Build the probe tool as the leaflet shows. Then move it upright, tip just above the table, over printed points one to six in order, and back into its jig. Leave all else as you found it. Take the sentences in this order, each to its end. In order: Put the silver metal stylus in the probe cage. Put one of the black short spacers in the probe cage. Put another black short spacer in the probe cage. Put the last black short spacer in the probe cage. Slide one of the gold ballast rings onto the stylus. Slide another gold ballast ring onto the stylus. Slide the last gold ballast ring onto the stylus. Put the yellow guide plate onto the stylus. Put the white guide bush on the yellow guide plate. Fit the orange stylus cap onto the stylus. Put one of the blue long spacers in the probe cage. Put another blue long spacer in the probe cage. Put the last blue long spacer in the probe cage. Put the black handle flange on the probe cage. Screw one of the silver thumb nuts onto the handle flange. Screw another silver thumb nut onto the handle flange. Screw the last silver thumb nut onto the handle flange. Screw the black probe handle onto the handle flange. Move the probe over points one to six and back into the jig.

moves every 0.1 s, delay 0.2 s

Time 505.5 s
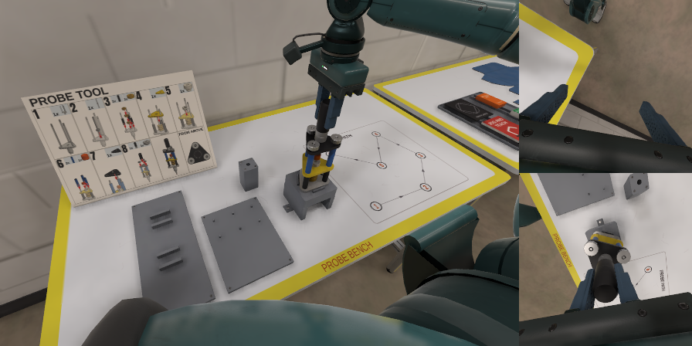C546 R533569357501600500467501594028e597521319 L392597244501600500428500431110e379536171 E474546

R499499499500518501500
R500499500500517501500
R500499500500515501500e500496499
R499499500500511500500
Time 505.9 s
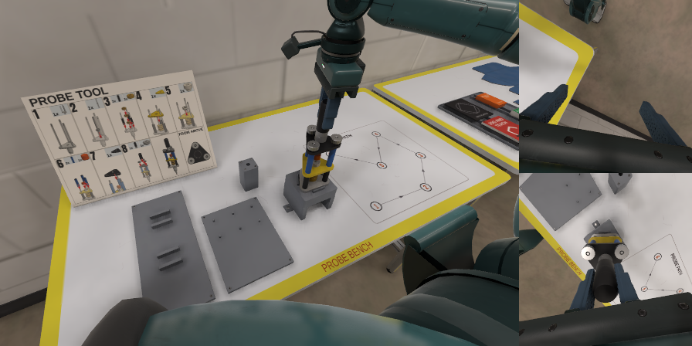C546 R532569357501600500491500600028e597521319 L392597244501600500428500431110e379536171 E474546

R499499499500507500500
hold
R500499500500501501500
hold
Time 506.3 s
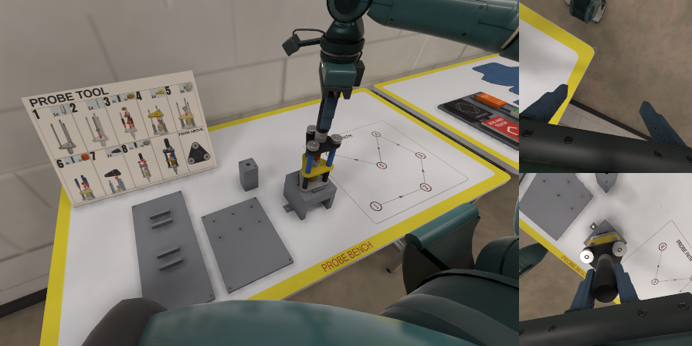C546 R532569358501600499511500599028e597520319 L392597244501600500428500431110e379536171 E474546

hold
R499500499500500500515
R499500499500500500508
R500500500
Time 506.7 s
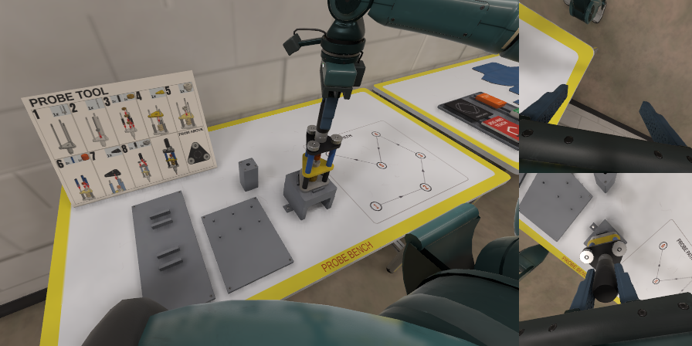C546 R533569358501600499512501599028e597520319 L392597244501600500428500431110e379536171 E474546

hold
hold
R500500500
R499500500500499500500
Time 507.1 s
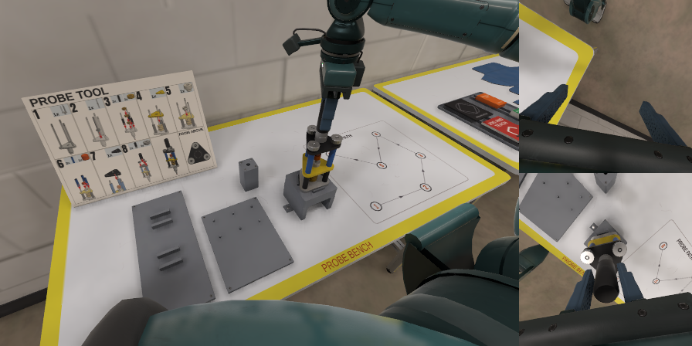C546 R532569358501600499512500599036e597520319 L392597244501600500428500431110e379536171 E474546

R500500500500494500500
R500500500500486500500
R500500500500474500500
R500499501500464500500
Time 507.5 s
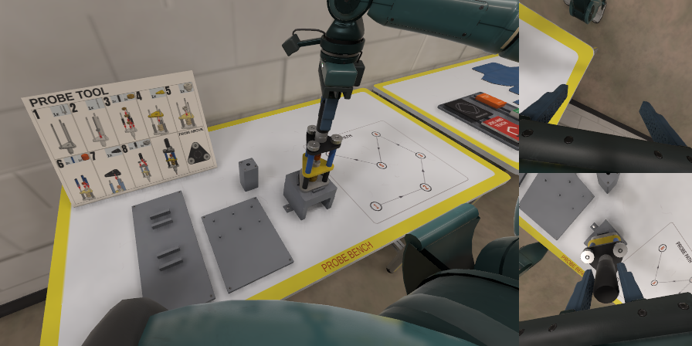C546 R532569357501600499509501600036e597520319 L392597244501600500428500431110e379536171 E474546

R500500501500456500500
R500500500500451500500e500500499
R500500499500449500500
R500499499500448500500
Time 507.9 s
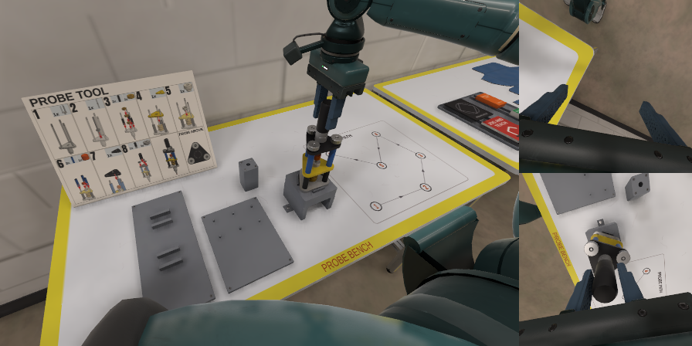C546 R532569357501600500452500588036e597521319 L392597244501600500428500431110e379536171 E474546

R500500500500448500500
R500500501500449500500e500500501
R500500500500449500500
R500500500500448500500
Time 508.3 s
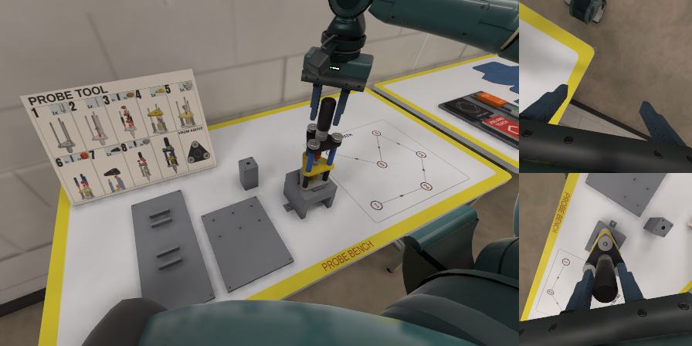C546 R533568357500600501404500529036e597521319 L392596244501600500428500431110e379536171 E474546

R500501500500448500500
R500500500500449500500e499499500
R500500500500449500500
R500499500500448500500
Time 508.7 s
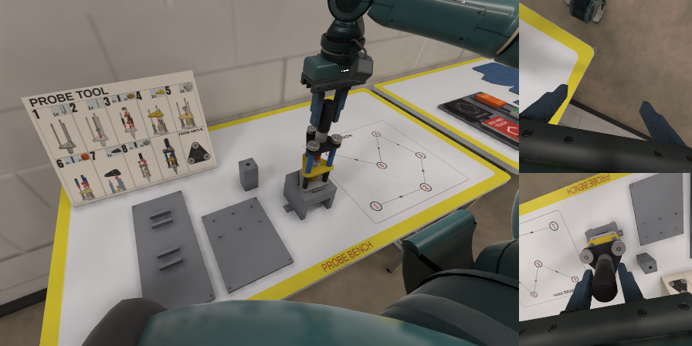C546 R533569357500600501407500463036e597523320 L392597244501600500428500431110e379536171 E474546

R500500500500448500500
R500500500500449500500e500500500
R500501500500449500500
R500500500500448500500
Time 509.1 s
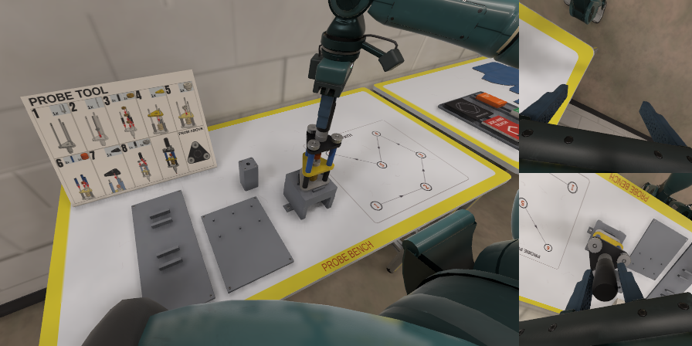C546 R533568357499600500467500406036e597523320 L392596244501600500428500431110e379536171 E474546

R501500500500448500500
R500500500500448500500e500499500
R500500500501449500500
R500500500501449500500
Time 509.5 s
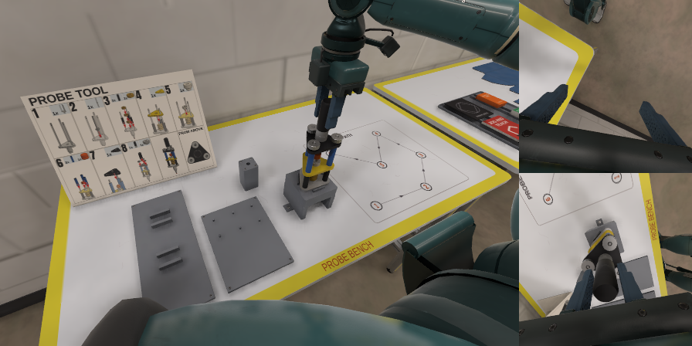C546 R534568358499600500542500409036e597523320 L392596244501600500428500431110e379536171 E474546

R500500500500448500500
R500500500500448500500e500500500
R500500500500449500500
R500500499500449500500
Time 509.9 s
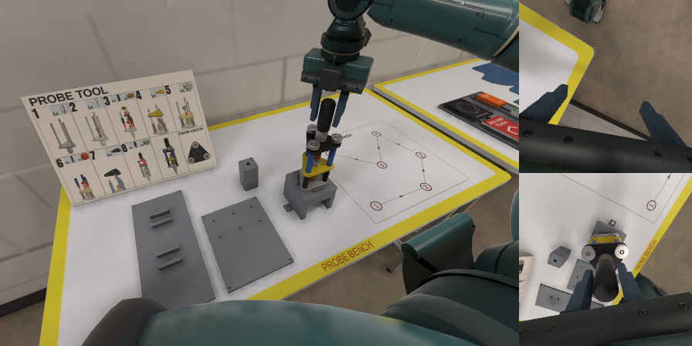C546 R533568358499600500589500455036e597524320 L392596244501600500428500431110e379536171 E474546

R500500500500453500500
R500500500500458500500
R500500500500469500500e500498499
R500500500500480500500
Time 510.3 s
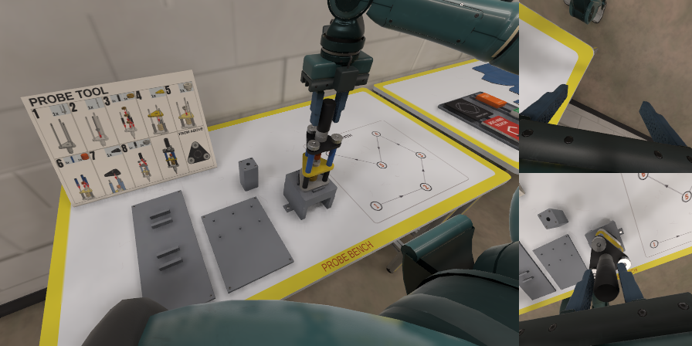C546 R533568358500600499594500534036e597525320 L392596244501600500428500431110e379536171 E474546

R500500500500490500500
hold
hold
R500500500500501500464
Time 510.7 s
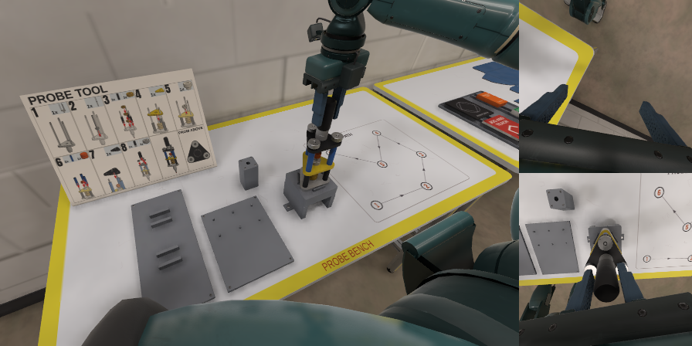C546 R533568358500600499582500558036e597523320 L392595244501600500428500431110e379536171 E474546

hold
hold
hold
hold
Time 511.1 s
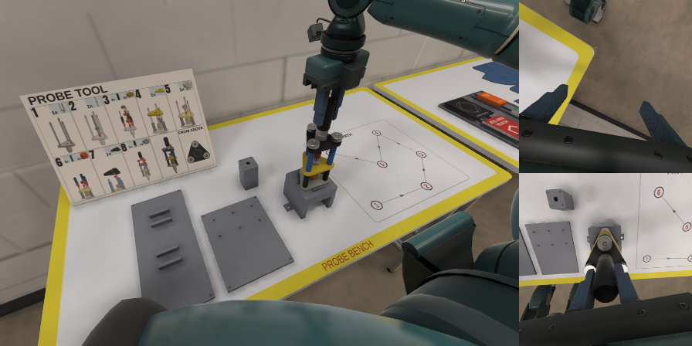C546 R533568358500600499582500557028e597523320 L392595244501600500428500431110e379536171 E474546

hold
R499500500500506500500
R499500500500514500500
R499500500500526500500
R499500500500537500500
R500500500500545500500
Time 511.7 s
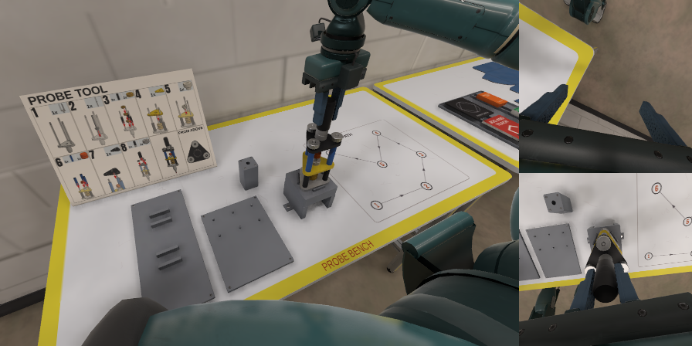C546 R533568358500600499585500552028e597523320 L392595244501600500428500431110e379536171 E474546

R500500500500549500500e501497499
R500500500500551500500
R499500500500551500500
R499500500500552500500
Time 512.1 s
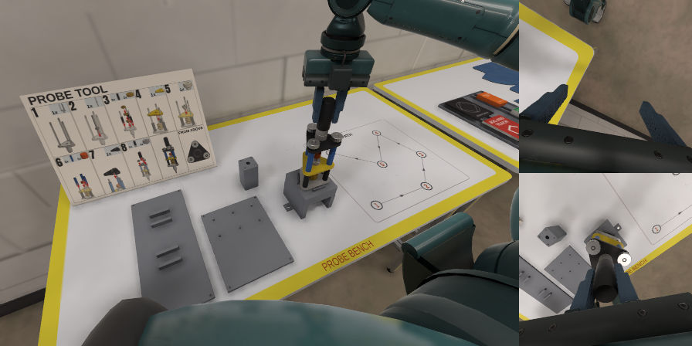C546 R533568358500600499599500488028e597523320 L392596244501600500428500431110e379536171 E474546

R500500500500552500500e500497499
R500500500500552500500
R499500500500551500500
R499499500500551500500
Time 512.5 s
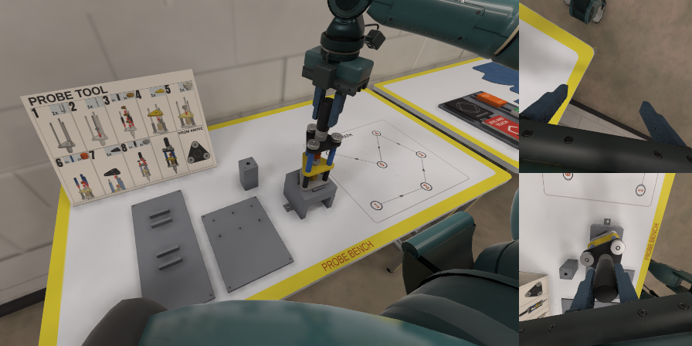C546 R533568358499600500563501423028e597523320 L392596244501600500428500431110e379536171 E474546

R500499500500552500500e500497500
R500499500500552500500
R500499500500552500500
R500499500500552500500e500498499
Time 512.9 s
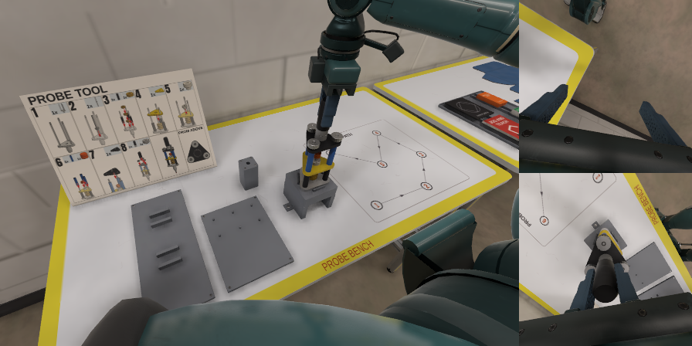C546 R533568358500600501502501400028e597522320 L392595244501600500428500431110e379535171 E474546

R500499499500551501500
R500499499500551501500
R500499499499552500500e500497500
R500499500499552500500
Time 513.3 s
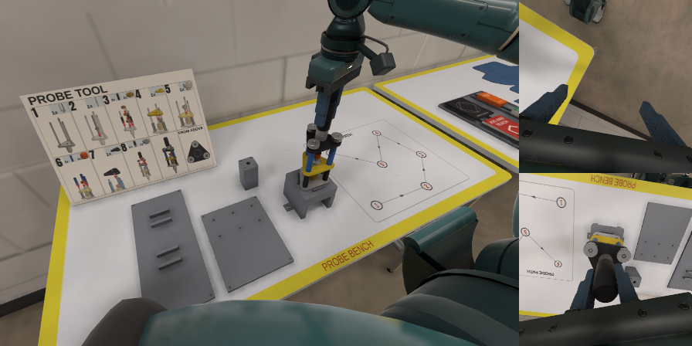C546 R533568357500600501425501434028e597521319 L392595244501600500428500431110e379536171 E474546

R500499500500552500500
R499499500500552500500
R499499499500551500500e500496499
R499499499500551501500
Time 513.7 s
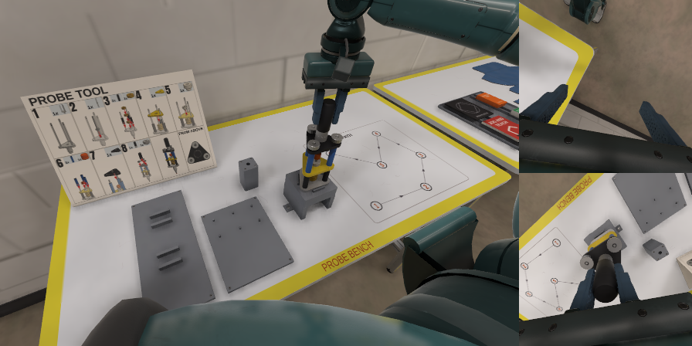C546 R533568357501600501400501495028e597522319 L392596244501600500428500431110e379536171 E474546

R500499499500552501500
R499499500500552501500
R499499500500551500500e500497500
R499499500500547500500
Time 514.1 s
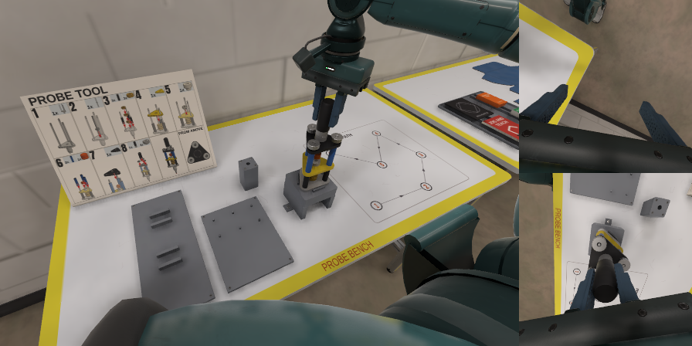C546 R533568357501600500431501573028e597521319 L392596244501600500428500431110e379536171 E474546

R499499500500542501500
R500499500500531501500
R500499500500520501500
R499499499500510500500
